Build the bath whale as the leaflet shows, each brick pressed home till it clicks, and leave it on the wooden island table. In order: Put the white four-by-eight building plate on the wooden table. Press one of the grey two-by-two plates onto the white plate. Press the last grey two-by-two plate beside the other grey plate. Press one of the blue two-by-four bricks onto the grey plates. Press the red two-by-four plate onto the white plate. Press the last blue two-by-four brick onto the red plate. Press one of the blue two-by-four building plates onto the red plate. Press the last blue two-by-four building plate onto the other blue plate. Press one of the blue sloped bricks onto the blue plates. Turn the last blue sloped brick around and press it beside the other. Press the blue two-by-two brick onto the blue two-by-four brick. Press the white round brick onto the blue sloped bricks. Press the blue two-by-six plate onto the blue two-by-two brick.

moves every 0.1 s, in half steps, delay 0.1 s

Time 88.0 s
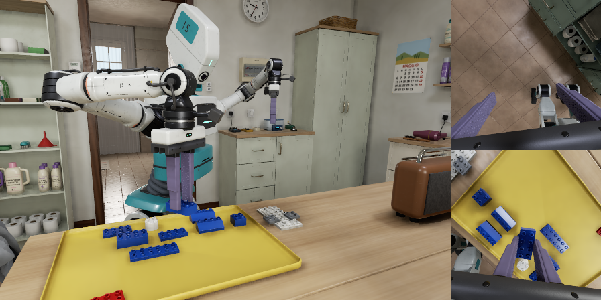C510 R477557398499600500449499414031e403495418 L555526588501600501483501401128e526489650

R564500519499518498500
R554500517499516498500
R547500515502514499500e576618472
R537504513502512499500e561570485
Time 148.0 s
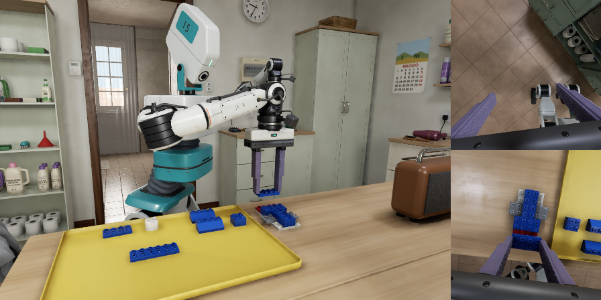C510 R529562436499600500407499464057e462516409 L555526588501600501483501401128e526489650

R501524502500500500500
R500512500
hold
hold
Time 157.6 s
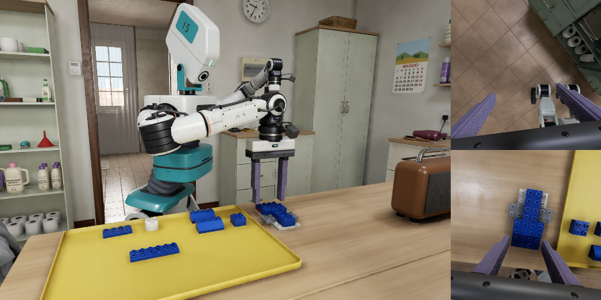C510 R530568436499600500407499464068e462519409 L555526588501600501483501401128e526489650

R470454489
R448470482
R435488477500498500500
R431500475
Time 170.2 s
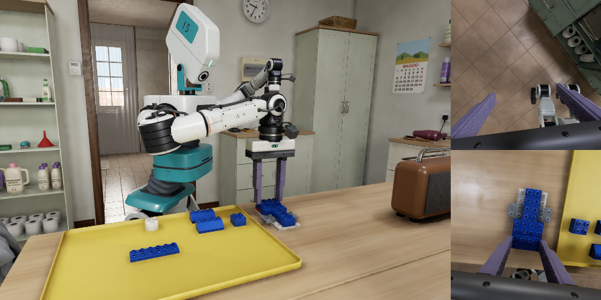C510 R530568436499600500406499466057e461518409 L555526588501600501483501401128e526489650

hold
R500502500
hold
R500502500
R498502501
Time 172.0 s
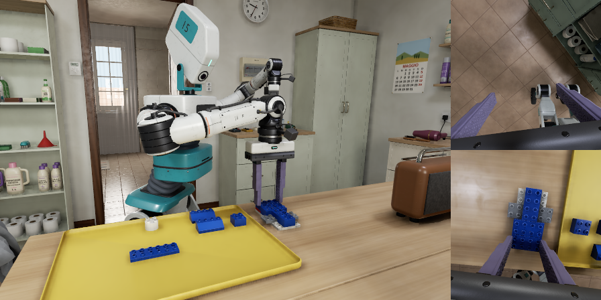C510 R530570436500600500406500467057e461519409 L555526588501600501483501401128e526489650

R500532500
R500534500
R499536498
hold
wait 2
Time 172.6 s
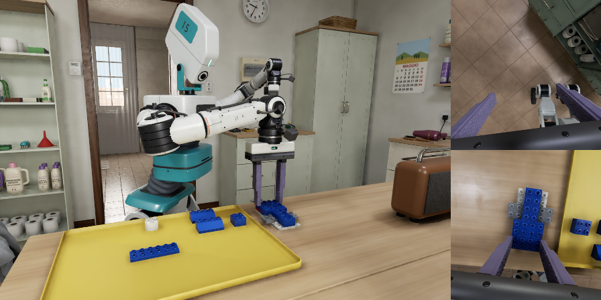C510 R530570436500600500406500467057e461519409 L555526588501600501483501401128e526489650

R498538501
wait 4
R499528498
R500520500
R500512500
R498508501
R498504501
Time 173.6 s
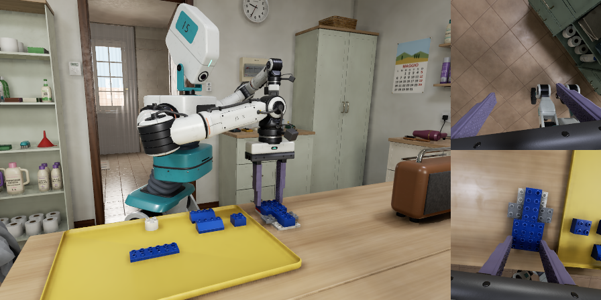C510 R530570436500600500406500467057e461519409 L555526588501600501483501401128e526489650

R500500500
hold
hold
R500500500500500500514
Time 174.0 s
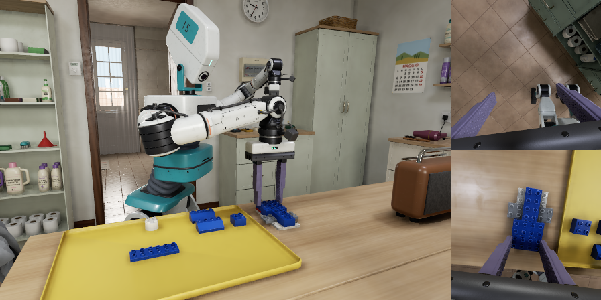C510 R530570436499600500406499466057e461519409 L555526588501600501483501401128e526489650

R498500501500500500511
hold
R500500500
hold
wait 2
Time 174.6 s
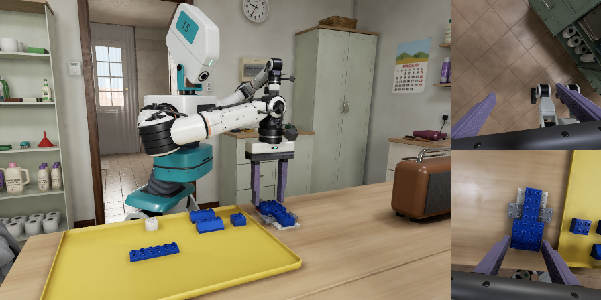C510 R530570436499600500406499467068e461519409 L555526588501600501483501401128e526489650

hold
R500488500
R499472498
R497458497
R492450494500500500504
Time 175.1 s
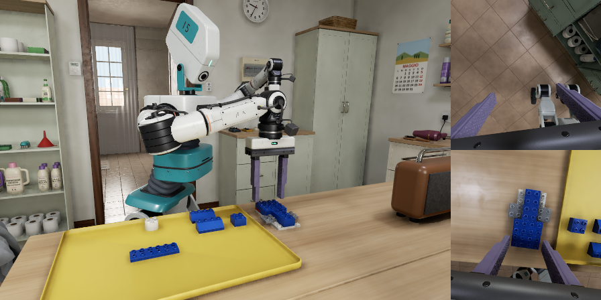C510 R530566436499600500406499466068e462518409 L555526588501600501483501401128e526489650

R473460481
R454474465
R442490457501498502500
R439498457
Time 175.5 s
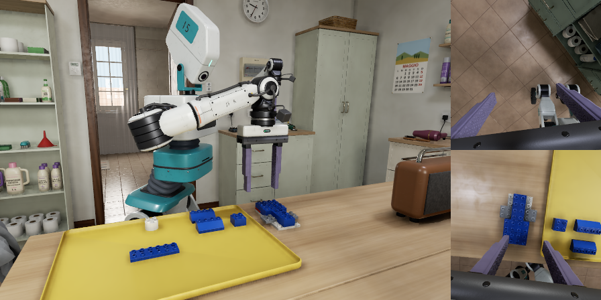C510 R523558430500600500406500466072e456516408 L555526588501600501483501401128e526489650

R441502456
R441500456
R441498456
R440498454
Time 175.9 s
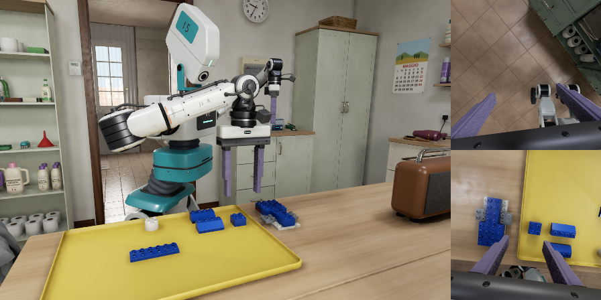C510 R509558420499600501406500466072e441516406 L555526588501600501483501401128e526489650

R438500453498498501500
R440500454498498501504
R445506460
R454516468
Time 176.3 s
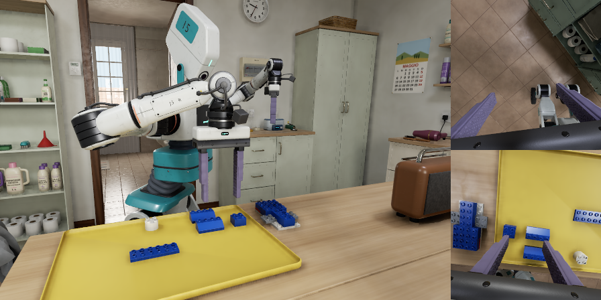C510 R497558411499600500406499465072e426515407 L555526588501600501483501401128e526489650

R473530481
R488538492500500500497
R497534497
R500524497
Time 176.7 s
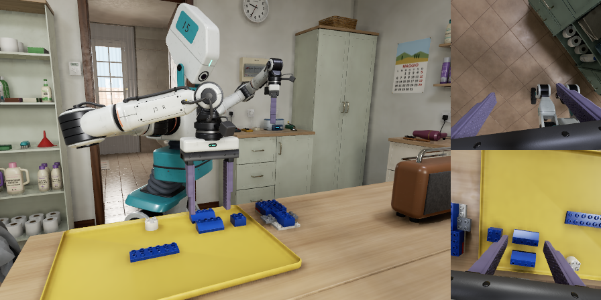C510 R490564407499600500406499465076e417515409 L555526588501600501483501401128e526489650

R502512499500500500507
R500504500
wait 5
R500502500
R501506502
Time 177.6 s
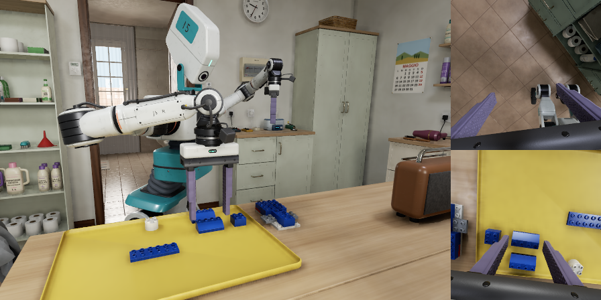C510 R491567406499600500407499465073e416515409 L555526588501600501483501401128e526489650

R500510503
R498512501
R500510500
R502508499
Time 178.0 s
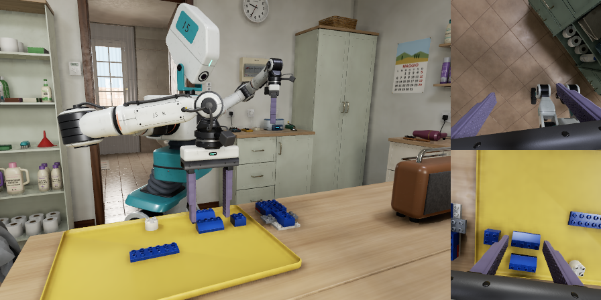C510 R490569407499600500407499464073e416515409 L555526588501600501483501401128e526489650

R500508500
R500510500
R500510500
R500510500
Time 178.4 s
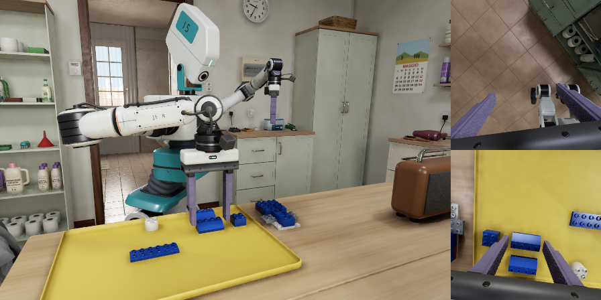C510 R491571407499600500407500464073e416515409 L555526588501600501483501401128e526489650

R500510500
R501508502
R500506500
R500506500
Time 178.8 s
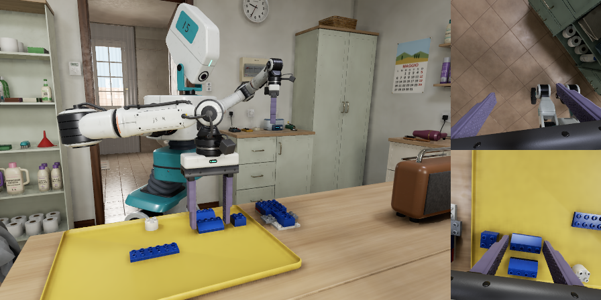C510 R491573407499600500406499465073e416515409 L555526588501600501483501401128e526489650

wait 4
R500500500500500500460
R500500500500500500460
R500500500500500500460
hold
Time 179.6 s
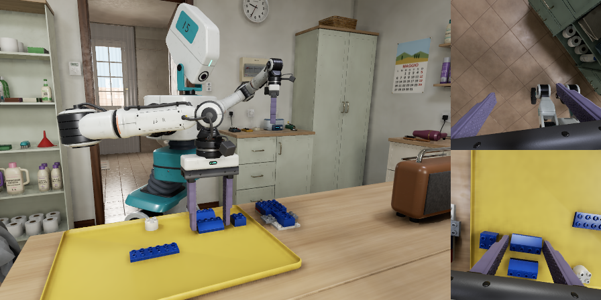C510 R491574407499600500407499465073e415515409 L555526588501600501483501401128e526489650

R500500500500500500460
R500500500500500500490
R500500500500500500490
R500500500500500500490
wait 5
R500488500
R500472500
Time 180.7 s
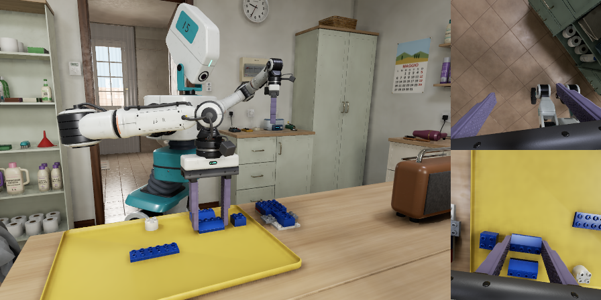C510 R491574407499600500407499465063e415515409 L555526588501600501483501401128e526489650

R500458500
R503450500
R508444503
R518442508
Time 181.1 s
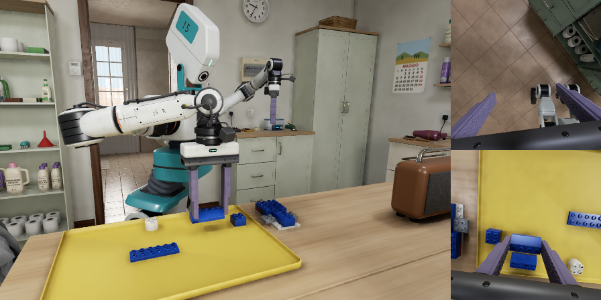C510 R491565407500600500406500465063e417515409 L555526588501600501483501401128e526489650

R537460518
R553482528500502500500
R560496530e566498491 Le498500501
R562498529
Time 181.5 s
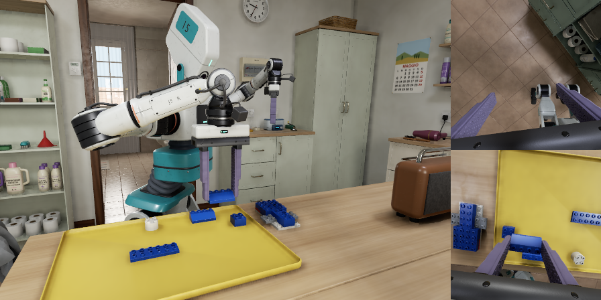C510 R498556411499600500406499465063e428516406 L555526588501600501483501401128e526489650

R560498527
R562502529500502500500
R561502532
R561500535
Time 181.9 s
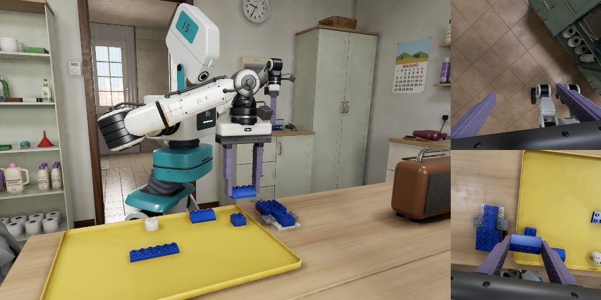C510 R512556417499600500406499466063e443515406 L555526588501600501483501401128e526489650

R563500533
R563504533
R557514530
R548522525
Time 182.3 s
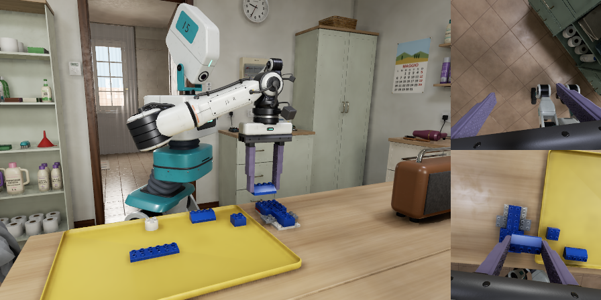C510 R526556425498600500406499466063e458516408 L555526588501600501483501401128e526489650

R529530515e518504506
R510534505
R500530500
R497522500
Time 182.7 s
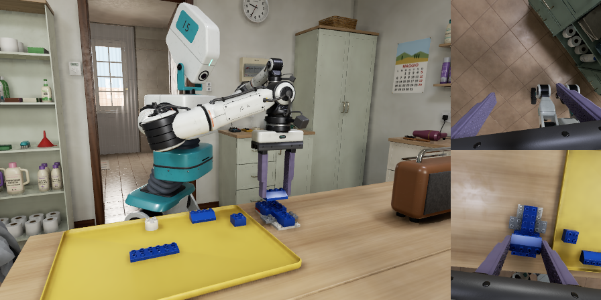C510 R533562428499600500406499466063e463517410 L555526588501600501483501401128e526488650

R498512501
hold
hold
hold
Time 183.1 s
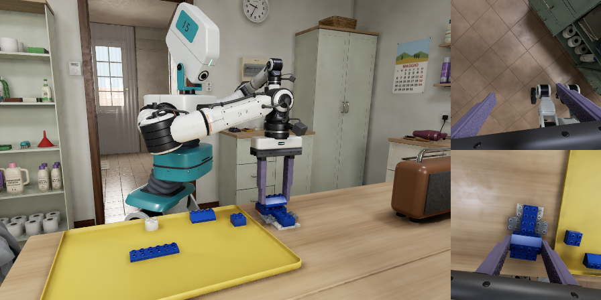C510 R533566428499600500406499466063e462518409 L555526588501600501483501401128e526488650

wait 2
R500500500500502500500
R500502500
hold
R500502500
R501502502
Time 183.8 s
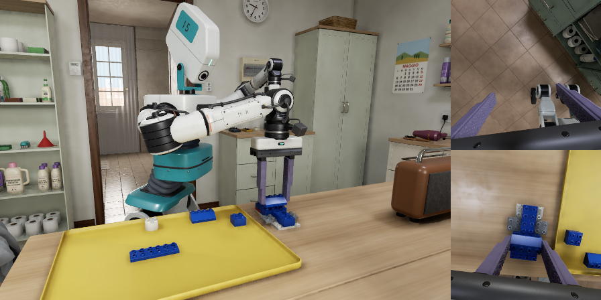C510 R533566428499600500406499467063e462518409 L555526588501600501483501401128e526488650

R501504502
hold
R500502500
hold
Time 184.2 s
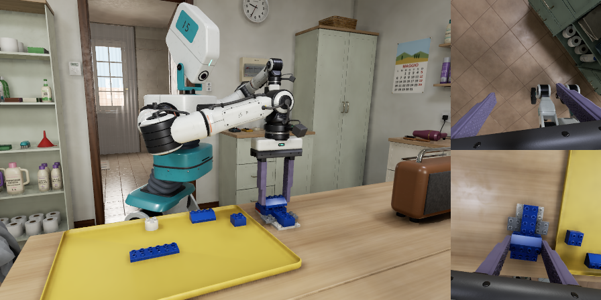C510 R533566429499600500406499467063e462518409 L555526588501600501483501401128e526488650

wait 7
R500502500
hold
R499502498
R499502498
R500502500
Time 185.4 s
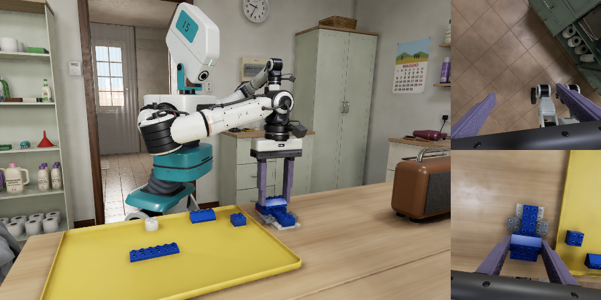C510 R533567428499600500406499467063e462519409 L555526588501600501483501401128e526488650

R500502500
R500504500
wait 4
R500502500
R501500502
R501500502500498500500
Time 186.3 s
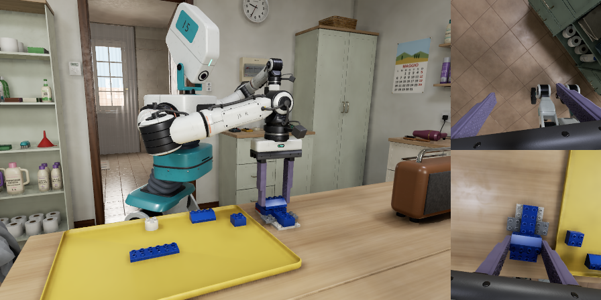C510 R533567428499600500406499467063e462519409 L555526588501600501483501401128e526488650

hold
hold
R500502500
hold
R500504500
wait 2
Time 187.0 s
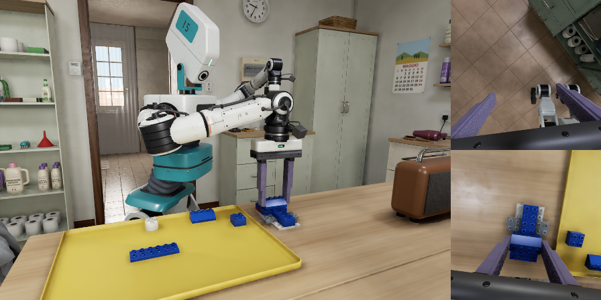C510 R533567429499600500406499466063e462519409 L555526588501600501483501401128e526488650

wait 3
R500506500
R498508501
R498512501
R500516503
R500520503
R500522503
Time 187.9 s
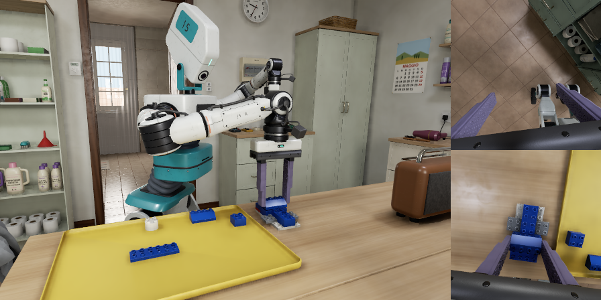C510 R533567429500600500406500466063e462519409 L555526588501600501483501401128e526488650

R500524503
R500524503
R500524503
R500526503
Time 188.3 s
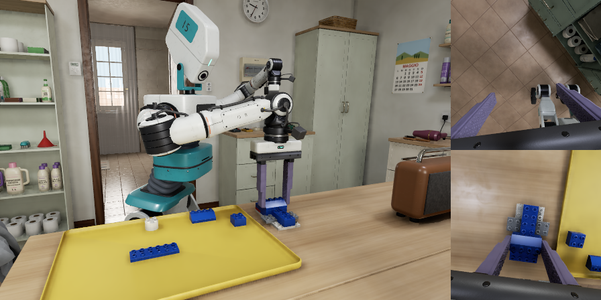C510 R533568429500600500406500466063e462519409 L555526588501600501483501401128e526488650

R498528501
R498530501
hold
R498532501
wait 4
R498524501
R498518501
R498512501
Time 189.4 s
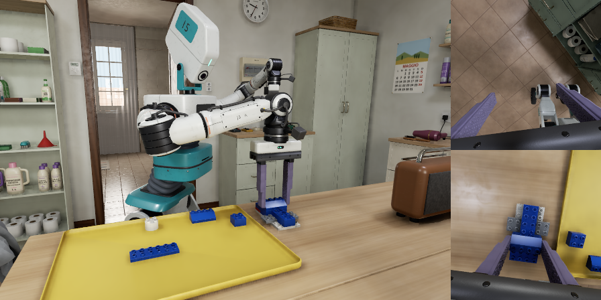C510 R533568429500600500406500466063e462519409 L555526588501600501483501401128e526488650

R498508501
R498504501
hold
R500502500
hold
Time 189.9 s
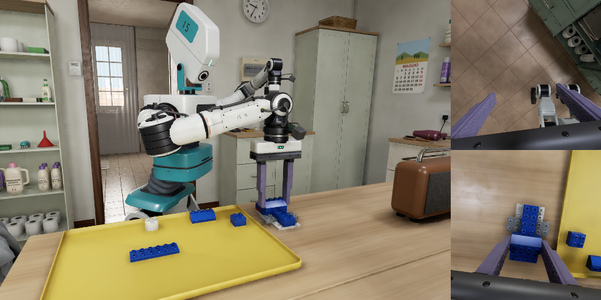C510 R533568429500600500406500466063e462519409 L555526588501600501483501401128e526488650

hold
R500502500501500502514
R500500500501500502511
hold
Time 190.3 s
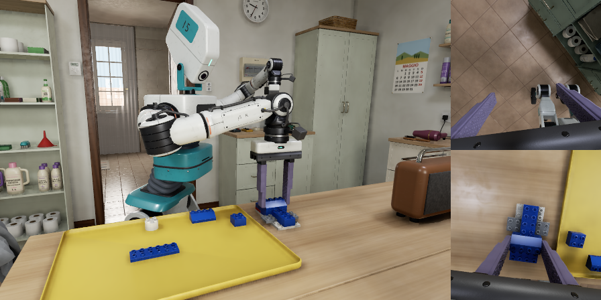C510 R533568429499600500406499466063e462519409 L555526588501600501483501401128e526488650

hold
hold
hold
hold
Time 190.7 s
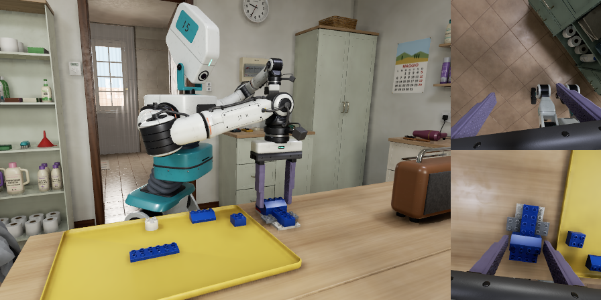C510 R533568429499600501406499466074e462519409 L555526588501600501483501401128e526488650

hold
R500486500
R500472500
R497460500
R493454498500496500500e500478500 Le499500498
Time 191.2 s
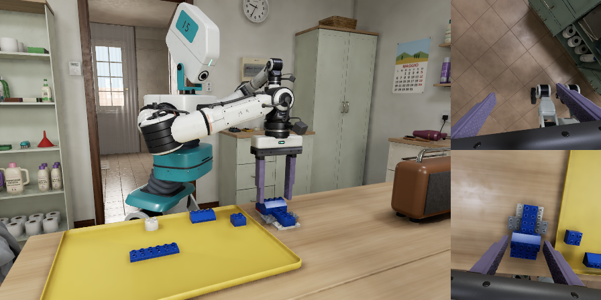C510 R533564429499600501406499466074e463518410 L555526588501600501483501401128e526488650

R490464498500482500500
R486480499500470500500e486478496 Le498500501
R485490497500466500500
R480492496500466500500
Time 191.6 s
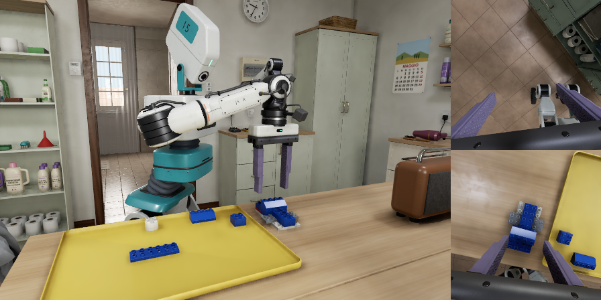C510 R530557428499600500412500452074e461514409 L555526588501600501483501401128e526488650

R480496496500464500500
R482498497500464500500
R482500497500466500500
R480500496500466500500
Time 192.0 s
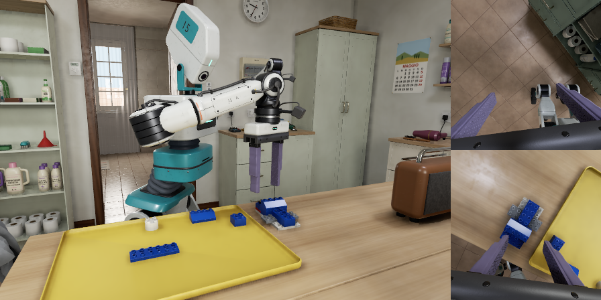C510 R526556428499600500429500430074e457513408 L555526588501600501483501401128e526488650

R480500496498466501500
R482500497498466501500
R480500496501466502500
R480500496501466502500
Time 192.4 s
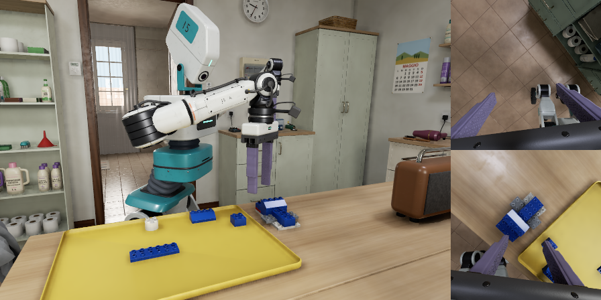C510 R522556427499600499450499413074e454514407 L555526588501600501483501401128e526488650

R482500497500464500500
R480500498500464500500
R479500497500466500500
R479500497500466500500
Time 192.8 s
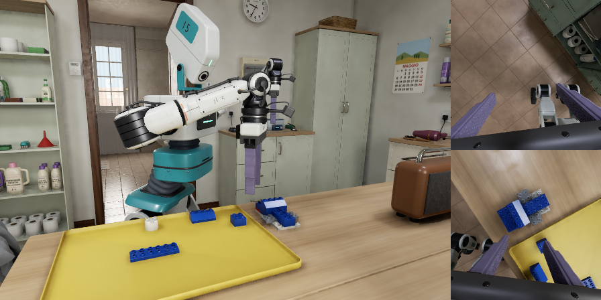C510 R517556427499600500476499403074e449514406 L555526588501600501483501401128e526488650

R482500497500466500500
R482500497500466500500
R480500496500466500500
R480500496500466500500e479494500
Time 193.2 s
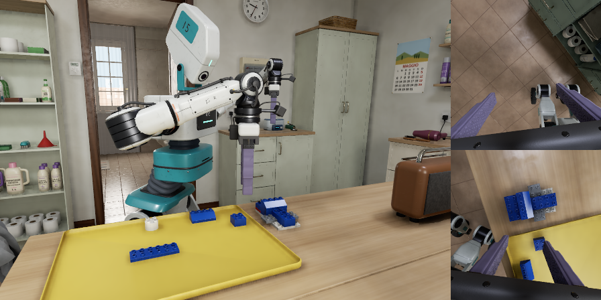C510 R513556426500600499499499400074e445515406 L555526588501600501483501401128e526488650

R480500496500464503500
R483500496501464502500
R482502497500466500500
R480502496500466500500
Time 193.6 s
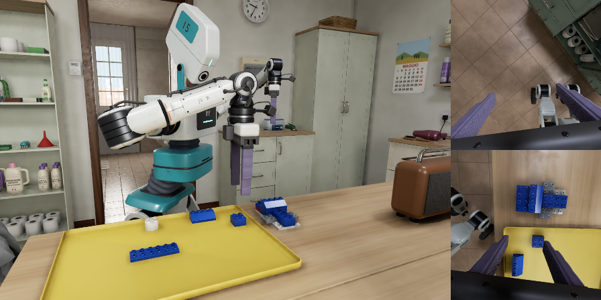C510 R509556425500600500530500405074e441514406 L555526588501600501483501401128e526488650

R480500496500466500500
R482500497500466500500
R482500497500466500500
R480500496500466500500
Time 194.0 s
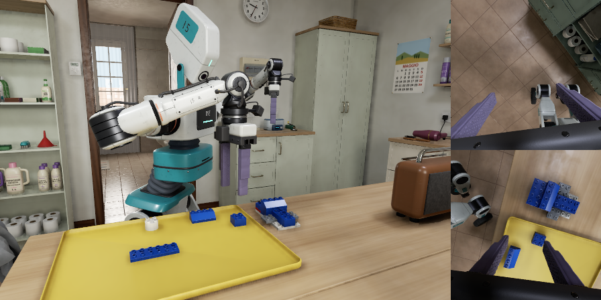C510 R504556425500600499554499416074e436515406 L555526588501600501483501401128e526488650

R480500496500464500500
R482500497500464500500
R482500497500466500500
R482500497500466500500
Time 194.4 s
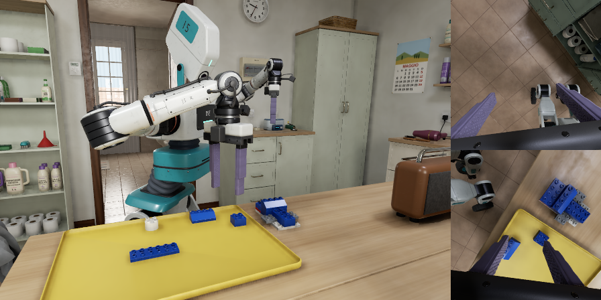C510 R500556424500600499575499434074e431515406 L555526588501600501483501401128e526488650

R479500497498466501500
R479500497498466501500
R480500496501466502500
R482500494501466502500
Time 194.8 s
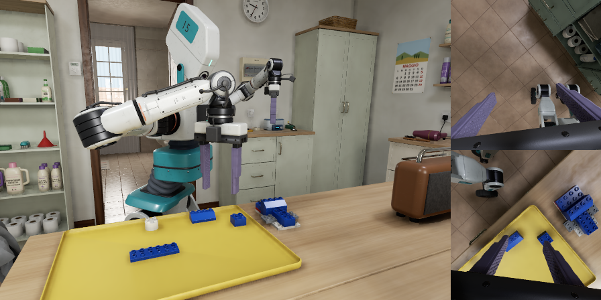C510 R495556423500600499590499457074e427515407 L555526588501600501483501401128e526488650

R482500497500466500500
R482500497500464500500
R482500497500464500500
R482500497500466500500
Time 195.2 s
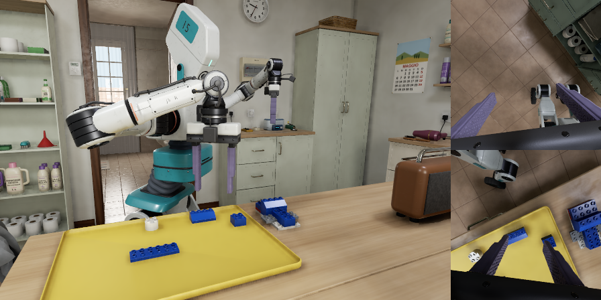C510 R491556422500600499599500483074e423515407 L555526588501600501483501401128e526488650

R482502497500466500500
R480506496500466500500
R482508497500466500500
R485512497500466500500
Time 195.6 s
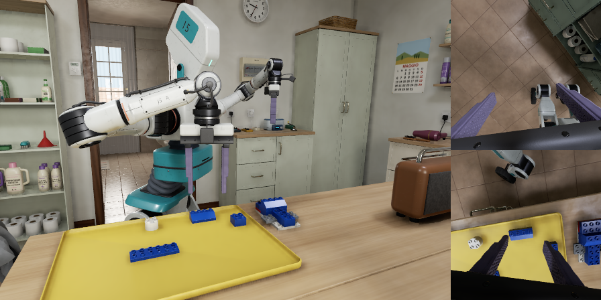C510 R486557421501600499600499510074e417514409 L555526588501600501483501401128e526488650

R489514496500468500500
R493516498500470500500
R497524500500480500500
R497532500500492500500
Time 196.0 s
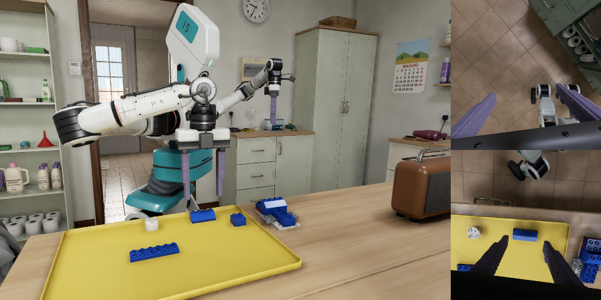C510 R484560421501600499594499533074e414514410 L555526588501600501483501401128e526488650

R499528498500498500500
R500520500
R501512502
hold
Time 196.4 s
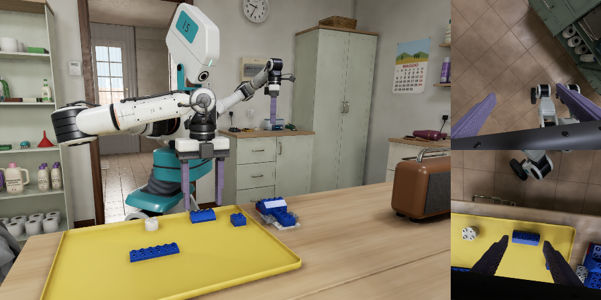C510 R484566421500600500594500535074e412514410 L555526588501600501483501401128e526488650

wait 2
R500502500
R499506498
R497510500
R498512501
